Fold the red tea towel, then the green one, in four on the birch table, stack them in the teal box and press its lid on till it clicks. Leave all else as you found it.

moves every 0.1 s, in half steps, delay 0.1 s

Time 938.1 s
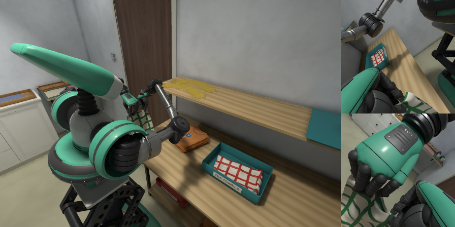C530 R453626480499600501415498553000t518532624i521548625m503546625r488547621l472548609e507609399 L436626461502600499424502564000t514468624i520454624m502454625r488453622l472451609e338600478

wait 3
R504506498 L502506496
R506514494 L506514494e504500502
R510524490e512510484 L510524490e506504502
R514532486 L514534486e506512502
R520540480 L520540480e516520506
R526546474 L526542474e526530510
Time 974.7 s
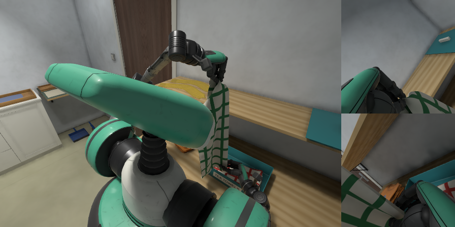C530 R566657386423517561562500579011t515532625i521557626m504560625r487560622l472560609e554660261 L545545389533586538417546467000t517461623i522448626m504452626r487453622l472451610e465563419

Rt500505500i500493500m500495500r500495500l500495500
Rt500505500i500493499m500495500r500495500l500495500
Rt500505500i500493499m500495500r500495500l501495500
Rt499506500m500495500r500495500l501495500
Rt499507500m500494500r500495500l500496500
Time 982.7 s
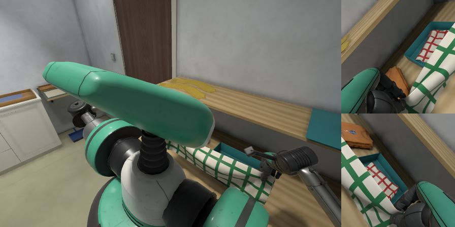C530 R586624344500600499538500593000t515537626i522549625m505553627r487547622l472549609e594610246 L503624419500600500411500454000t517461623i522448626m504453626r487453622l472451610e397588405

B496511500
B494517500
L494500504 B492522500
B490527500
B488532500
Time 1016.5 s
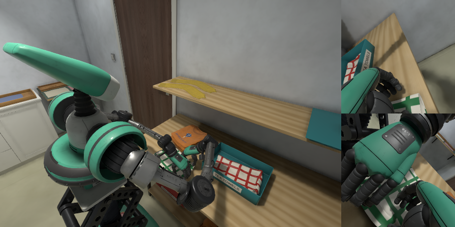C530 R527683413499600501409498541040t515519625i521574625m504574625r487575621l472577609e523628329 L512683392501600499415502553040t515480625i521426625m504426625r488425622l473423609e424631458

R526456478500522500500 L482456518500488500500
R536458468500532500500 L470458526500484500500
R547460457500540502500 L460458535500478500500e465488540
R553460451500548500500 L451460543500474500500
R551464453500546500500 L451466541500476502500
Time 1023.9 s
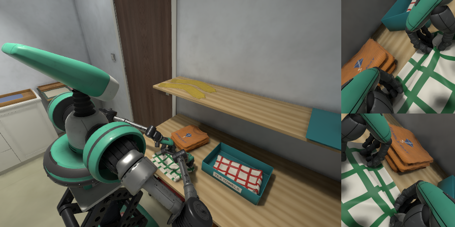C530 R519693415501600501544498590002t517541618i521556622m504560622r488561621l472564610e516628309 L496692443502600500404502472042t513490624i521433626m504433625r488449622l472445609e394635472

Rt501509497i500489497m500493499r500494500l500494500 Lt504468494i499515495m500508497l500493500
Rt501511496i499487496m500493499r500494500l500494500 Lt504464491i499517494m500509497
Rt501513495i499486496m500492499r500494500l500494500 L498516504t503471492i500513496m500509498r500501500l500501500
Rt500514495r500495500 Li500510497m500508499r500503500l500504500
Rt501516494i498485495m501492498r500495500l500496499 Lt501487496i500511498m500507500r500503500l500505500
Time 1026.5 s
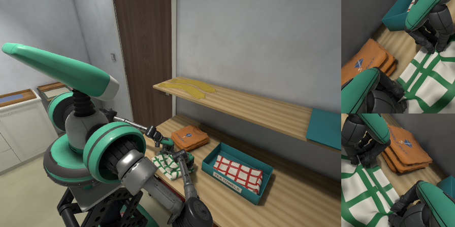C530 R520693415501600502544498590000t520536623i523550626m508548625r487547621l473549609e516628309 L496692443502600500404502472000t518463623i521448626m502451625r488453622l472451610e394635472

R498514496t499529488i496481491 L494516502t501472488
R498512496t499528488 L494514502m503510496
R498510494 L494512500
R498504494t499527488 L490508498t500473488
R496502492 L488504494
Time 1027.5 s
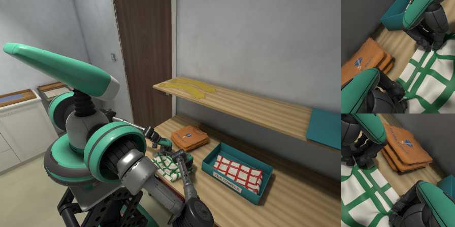C530 R517692413500600501544499590000t518537623i521551626m503547625r487547621l472549609e516626307 L491691439501600500404501472000t519464624i522449626m507451626r488453622l472451610e391636472

R492502488 L478502486
R494502490 L482502488t500473488
R496502492 L484504490
R498502494 L488502492
L492502496
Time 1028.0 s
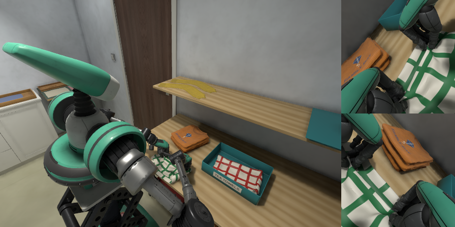C530 R515692411500600501544499590000t518537624i521551626m503547625r487547621l472549609e515625306 L487691436501600500404501472000t519463624i523448626m507451627r488453622l472451610e389636472

hold
hold
R500508496500500500500m502492496 L494510500500500500500
R500514494502500498500t499516494i500490496m501500499r499508502l498507501 L492516498502500498500t498483493i498510496m498503497r499492501l498494501
R500512492t497493500i501511501m500518502r498521503l497521502 L490514496t497505500i499489501m497484500r499480502l497482502
R498512492t496476501i500528500m499534502r499532501l499529501 L490514496t496523501i500475500m498473500r500471501l500469500
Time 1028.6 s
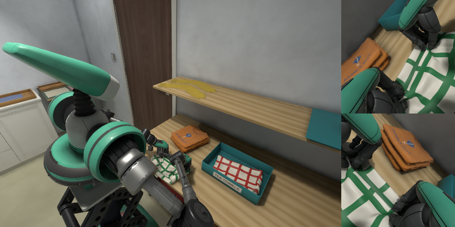C530 R515692411501600503543497590000t519538624i522552626m503549625r487551622l471553610e515624305 L487691435503600501404503472000t519462623i522447627m506449626r487449622l471447610e388637472

R498510494t496471501i499528500m501529501r501524499l502527499 L492512496t496529501i499472498m498471500r500473499
Rt498473500i499524499m502521499r503514498 L494512498t498525501i498473498m499477499r501484498
R500510496t499479499i499519497m503517497r502508499l502508498 L496512498t499521500i498479497m499482498r500492499l502492498
Rt499482499i499513497m502513498 L494510496t500518499i498488497m500487498
R496508492t499485499i500503499m500506499r499503500 L490510494t500518499i501500500m500495499r500498500
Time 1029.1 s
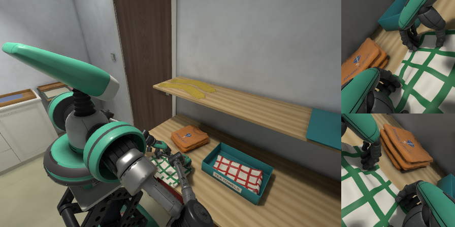C530 R515693410501600502543497590058t516512623i520586624m505585624r488581622l473584609e515624305 L486692434503600501404503472056t515484624i520412624m504414624r487419622l472417609e388637472

Rt499494500i501496501m499500501r499499500l500499500 L490510494t500515499i501506502m500504501
R498508494t499513500i501489501m499495501r500497500l500497500 L492510496t499498501i501508502m500502501r500501500l500502500
R498508494t499526499i500486501m499492501 L492510496t500482500i500510501m500504501
R498508494t500532496i500485500m499491500 L492510496t501471497i500514499m500505500
R500508496t500524496i500489499m500492499r500497500l500497500 L494510498t502471495i500513499m500506500
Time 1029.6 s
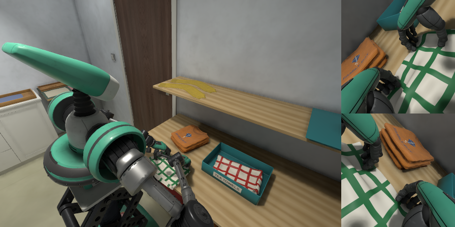C530 R513693409501600502544498590045t517519623i521577625m504583625r488580622l473582609e515624304 L484692432502600501404502472053t515485624i521420625m504414625r487418622l472417609e387638472

Rt500511498i500492499m500493499r500492500l500493500 L496510498t501481496i500510499m500507500r500505500l500504500
R500506496t499500501m500493500r500490500l500490500 L496508498t500496500m500507500r500509500l500508500
Rt499495502i500497500r500491500 L492506496t499505502i500505500r500509500l500509500
R496506492t499494502r500494500l499494500 L492506494t499507503i500503500r500507500l500507500
Rt499494502r500496500 L492508496t499507502m500503500r500504500l500504500
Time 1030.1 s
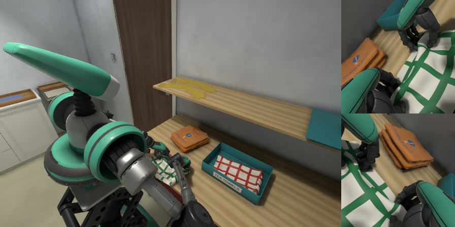C530 R513693409501600503543497590023t516533622i521570624m504574625r488570622l473572609e515623303 L483692432503600501404503472024t516465621i521428625m504423625r487427622l472425609e386638471

Rt499494502i500499501l500497500 L494508498t499506502i500502500r500503500
R500506496t499494502i500500501r500498499 Lt500506502l500502500
R500504496r500498499 L496506500t500506502i500501501
R500496496m500499501r500497500l500498500 L496496500i500501500r500501500
R500482496i500499500 L496484500t499506501l500501500
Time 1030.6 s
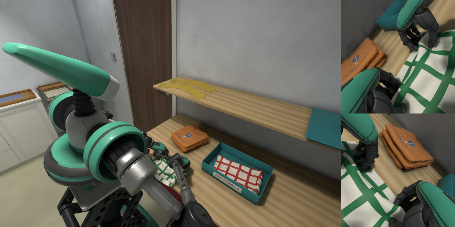C530 R513693408501600502543497590026t516530623i521569625m504572625r488567621l473569609e515623303 L483692431503600501404503472027t516469623i521428625m504425625r487431622l472429609e386638471

R500462498 L500462500r500501500l500501500e506484512
R500446500m500499500r500499500l500499500 L502446500t500507501i500497501m500502501r500495500l500495500e510478516
R500448500t500496500i500503500r500507500l500507500 L500448500t500512501i500492501m500496501r500490500l500489500
R500458500t500490500i500508500m500505500r500509500l500512500 L500458500t500514500i500489500m500492500r500489500l500486500
R500478500t500486500i500513500m500511500r500515500l500516500 L500476500r500490500
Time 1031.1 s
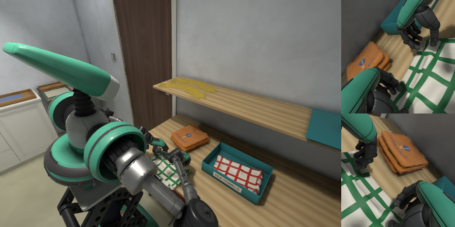C530 R513682408501600502544497590031t515524624i521570625m504571625r488569622l473571609e517617302 L482681431502600501404503472042t515481625i521424626m504424626r487425622l472422609e387634474

R500492500 Ll500496500
Rr500508500 Lt500502500
Rl500502500
Lt500502500i500498500m500498500r500498500l500498500
R502504502t500494500i500506500m500505500r500506500l500503500 L504502502t500505500i500495500m500495500r500495500l500495500
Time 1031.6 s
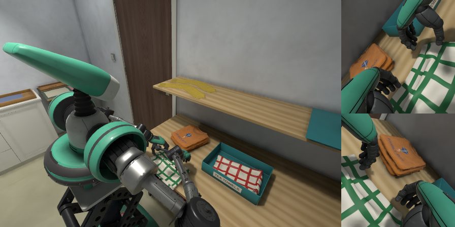C530 R513680408501600502544498590055t515512624i521582625m504582625r488582622l473585609e517616302 L482679431502600501404502472056t515489624i521418625m504418625r487417622l472415609e388634474

R504506504500498500500 L508506508498498500500
R506512506498496502500i500504500 L514512514498496502500
R508516510498494502500 L518520518500494502500
R510520512498492500500l500501500 L520524520500492502500
R508524510498492500500 L520526520500492502500
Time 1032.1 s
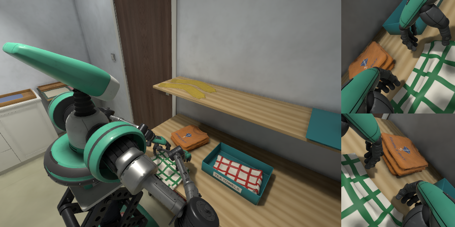C530 R514683409500600501540499591065t515506624i521587625m504587625r488588622l473587609e517619304 L486683434501600500405501469066t515494624i521413625m504413625r487413622l472410609e390635473

R506526508500494500500l500501500 L516526516500494500500
R504526506500496500500l500502500 L510526512500496500500
R502526502 L506526506
R500526500 L502526502
R500526500 L498524500
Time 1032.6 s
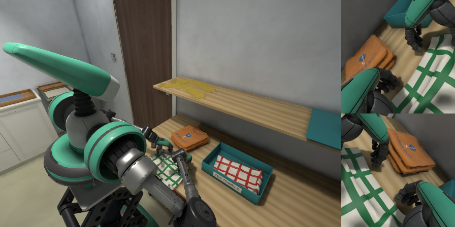C530 R516690411500600500537500593066t515506624i521587625m504587625r488588622l473590609e516623305 L489690438500600500406500465066t515494624i521413625m504413625r487413622l472410609e391637471

R500522500 L498520500
R500514500 L500514500
R500512498 L498514500
hold
R502512498t501501501 L498514502t501499501
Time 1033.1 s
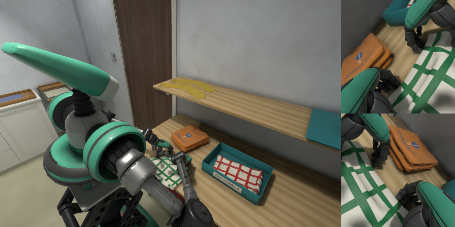C530 R515693411500600500537500593066t514506624i521587625m504587625r488588622l473589609e516625306 L489692437500600500406500465067t514495624i521413625m504413625r487413622l472410609e391638471

R502512498502500500500 Lt502499501
Lt502498501
Rt502501501
Rt501503500i500497500m500497500r500498500l500499500 Lt501497500i500503500m500503500r500502500l500502500
R500514496t501504500i500495500m500495500r500496500l500497500 L498516500t501495500i500506500m500505500r500505500l500505500
R500516496m500495500r500496500 L496516498
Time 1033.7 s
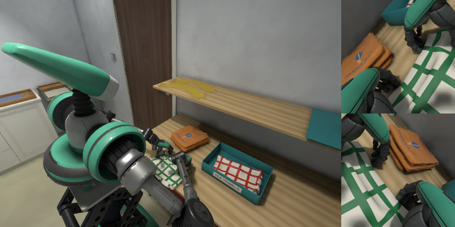C530 R515693411500600500536500593063t514506624i521585625m504584625r488586622l474585610e516625306 L489692437499600500406499465064t514494624i521416625m504415625r487415622l472413609e391638471

R500516496t501505500i500495500m500495500r500495500l499500499 Lt501494500i500505500m500505500r500505500l500505500
R498516496t501505500i500495500m500495500r500495500l499502499 L496516500t502494500i500505500m500505500r500505500l500505500
R498516494t502506500i500495500m500495500r500495500l499503498 L496516500t502494500i500505500m500505500r500505500l500505500
Rt502506501i500495500m500495500r500495500l499508498 L496516498t502494501i500505500m500505500r500505500l500505500e494502502
R500516494t502506501i500495500m500495500r500495500 L496516498t502493501i500505500m500505500r500506500l500505500
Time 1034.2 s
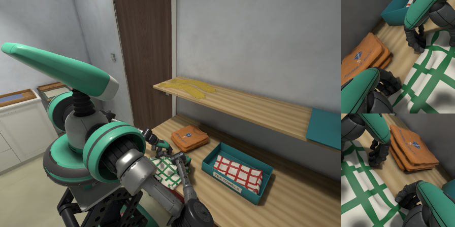C530 R515693410500600500536500593052t513510624i521578626m504577626r488579622l474584611e516624306 L488692436499600500406499465053t512491624i521423625m504423625r487422622l472421609e391638471

Rt502506501i500495500m500495500r500495500 L496516500i500505500m500504500r500506500l500505500
R498516496i500495500m500495500r500494500 L496516500i500505500m500504500r500506500l500505500
R498516496t503505500i500495500m500494500r500494500 L496516498t504494500i500505500m500504500r500506500l500505500
R498516494t503505500i500494500m500494500r500494500 L496516498i500505500m500504500r500506500l500505500
Rt503505501i500494500m500494500r500494500 L496516498t504494500i500505500m500504500r500506500l500505500
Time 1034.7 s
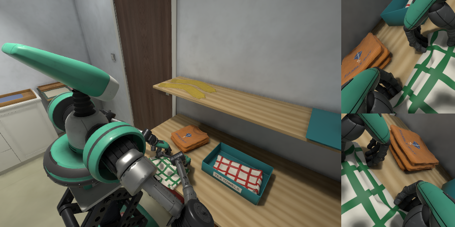C530 R514693410500600500536500593042t512513624i521571626m504569626r488570622l473590609e516624305 L488692436499600500406499465043t511487624i521430626m504429625r487432622l472429609e391638471

R498516494t503505501i500494500m500494500r500494500 L496516498t504494501i500505500m500504500r500506500l500505500
R498516494t503505500i500493499m500494499r500494500 L496516498t504494501i500505500m500504500r500506500l500505500
R498518494t504506500i500493499m500494499r500494499 L496516498t505494501i500506500m500504500r500506500l501505500
Rt504506500i500493499m500494499r500494499 L496516498t505493501i500506500m500504501r500506500l501506500
R498516494m500495500r500494500 L496516498t505493500i500507499m500504500r500506500l500505500
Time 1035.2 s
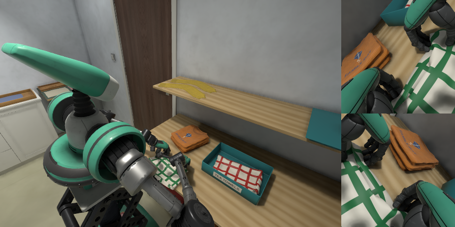C530 R514693409500600500536500593031t511517624i521563625m504561625r488561622l473590609e515623304 L487692435500600500406500465033t510484624i521436626m504436625r487441622l473437609e390638471

R498516494i500495500m500495500 L496518496500498498500t505492500i500508499m500505500r500506499l500505500
R498516494t504506501i500495500m500495500r500495500 L496518496t505496500i500508499m500506500r500507499l500505500
R496516494i500495500m500494500r500494500 L496518496m500505500r500506500l500505500
R496518494t504506500i499493499m500493499r500494499 L494518496i500503500m500505500r501506500l500505500
R496518494t504507500i499493499m500493499r500494499 Li500501500m500506500r501506500l500505500
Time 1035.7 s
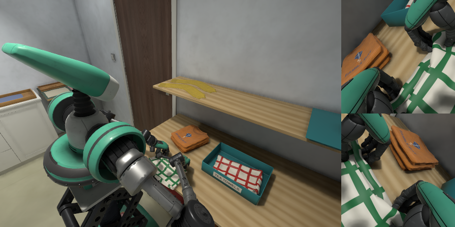C530 R513693408501600500536499593022t511520624i521558626m504556626r488554622l473590609e515623304 L487692435500600500407500465024t510482624i521442626m504443625r487449622l472445609e390638471

R496518494t504503500i500494500m500493499r500494499 L494518496m500505500l500506500
R496518494i500494500m500493499r500495500 L492518496m500506499r500503499
Ri500494499m500494499 L494518496m500506499
R498518494t504503500m500498499 Lm500506500
Rt505516498i499492497m501495498 Lt505490500i499506498m500502499r500500499l500499500
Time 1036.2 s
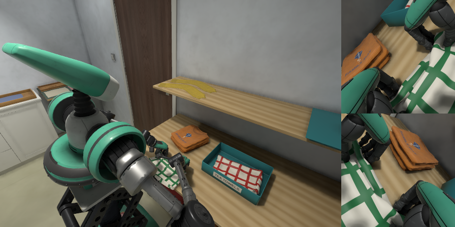C530 R512693408501600501536499593014t511521624i521551626m504550626r488548622l472590609e515622303 L486692434500600500407500464019t510480624i521442626m503450626r487453622l472451609e390639471

Rt506527493i499487494m501493495l500499500 Lt506477496i499512496m501505497l501500500
Rt507534489i498483492m501490494 Lt508466490i499518493m501508495r500501500
Rt507532489m501491495l500499500 Lt508465488i499517493m501510495l500501500
Rl500498501 Li498515494m501510495
Ri497486493 Lm502510495
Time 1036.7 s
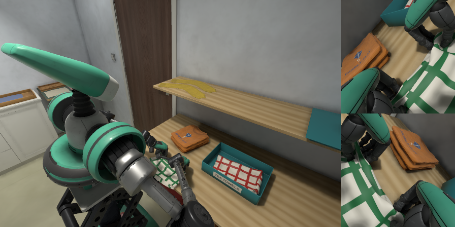C530 R512693407501600501536499593004t512528623i522547624m507548625r488549622l472589609e515622303 L486692434500600500407500464005t513470623i523450624m503451625r487452622l472451609e390639471

Rt506530489m498490495 L498516500t505470489i497515494m502511495
Ri497485493l500501500 Li500516493
hold
Lt506469489i501516493
Rt506531488i498485492m497491495
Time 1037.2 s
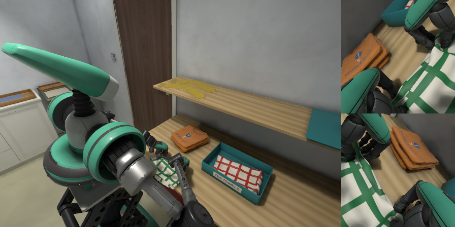C530 R512693408501600501536499593003t512528624i521546624m508547625r488548622l472588610e515622303 L486692434501600500407501464004t512470623i519451625m508451626r487452622l472451609e390639471

Rt506532488i498485492
Lt505469488
Li498517492
Lr501502499
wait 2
R504512498 L500512502
R506504500 L500506504
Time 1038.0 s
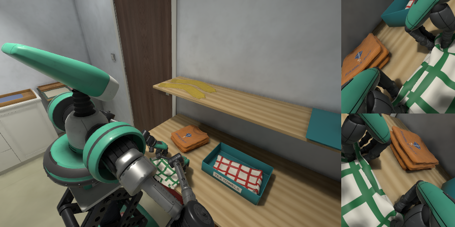C530 R512693408500600501536499593003t512529623i521546624m505548625r488548622l472588610e515622303 L486692434501600500407501464004t513470624i521451625m508451626r487451623l472451609e390639471

R510492504 L504494506
R510478506 L508478510
R512462510 L510462512t505469487
R512454510 L510454512
R510458510 L510458512e510478512
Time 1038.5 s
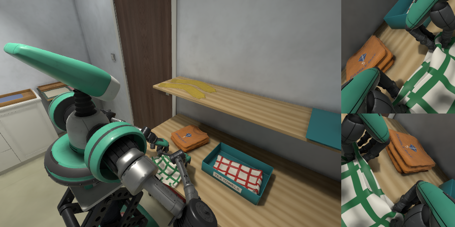C530 R515686410500600501537499593002t512530623i521546624m505548626r488549623l472588610e517620304 L488685436500600500407500464003t514469624i521451625m508451626r487452622l472451609e391636472

R508466510 L508464510
R508474508 L506474508
R504484504 L504484504
R502492500 L502492502
hold
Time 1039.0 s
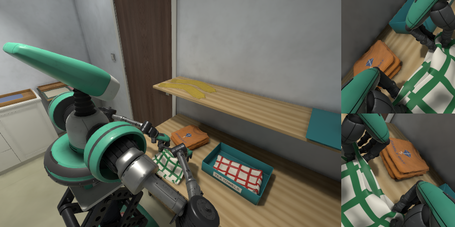C530 R516679411500600501537499593002t512530623i521546624m505548626r488549623l472588610e518618304 L489679438500600500407500464003t514469624i521451625m508451626r487452622l472451609e392633474

R500500500
hold
R500498500
R500492500 L498492502
R500480502 L498480504500500498500
R500464506502498498500 L498464506
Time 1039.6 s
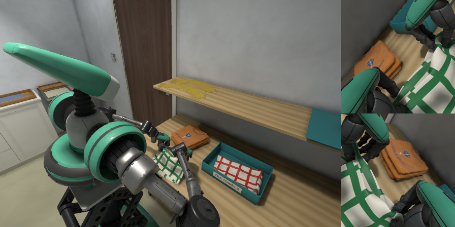C530 R516677412500600501537499593002t512530623i521546624m505548626r488549623l472588610e518618304 L489677438501600500407501464003t514469624i521451625m508451626r487452622l472451609e392633474

R500450508 L498452508502500498500
R500436512504498498500e512476504 L498440510502498496500
R498428516506498498500 L496430516502498494500
R496424520506498498500 L492426522502498494500
R492424526506498498500 L490424528502498494500e490466522
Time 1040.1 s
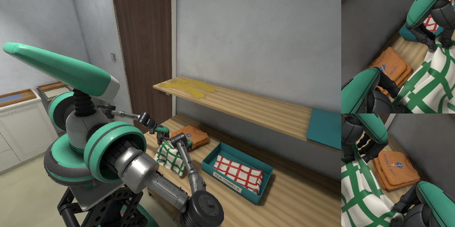C530 R516660416502600505535494594002t512530623i521546624m505548626r488549623l472588610e521613306 L488660442506600502407506463003t514469624i521451625m508451626r487452622l472451609e391628478

R488422536506498498500 L486424534502498494500
R485424542508498498500 L483424540504498494500
R485432540508498498500 L483432540504500494500
R488444534506498498500 L486444534502500494500
R492458524504500498500 L490458524
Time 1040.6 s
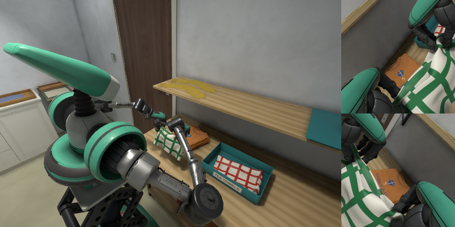C530 R512641426504599512533488594002t512530623i521546624m505548626r488549623l472588610e524619317 L485641451511599505408512462003t514469624i521451625m508451626r487452622l472451609e385620483

R494472516504500498500 L494472516500498498500
R498488508 L496486508502500498500
hold
L500500500500500500500
hold
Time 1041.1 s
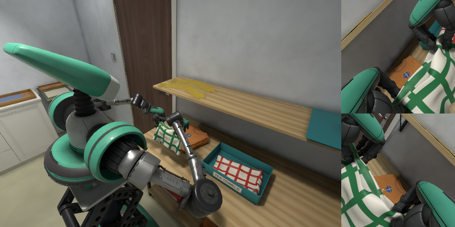C530 R511638428504599513533486593002t512530623i521546624m505548626r488549623l472588610e525620321 L484638454513599506409514462003t514469624i521450625m508451626r487452622l472451609e384618484

hold
hold
hold
hold
B500498500
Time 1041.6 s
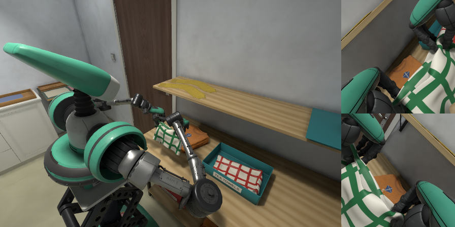C530 R511638428504599513533486593002t512530623i521546624m505548626r488549623l472588610e525620321 L484638454513599505409514462003t514469624i521451625m508451626r487452622l472451609e384618484

B500492500
B500484500
B500476500
B501469500
B501462500
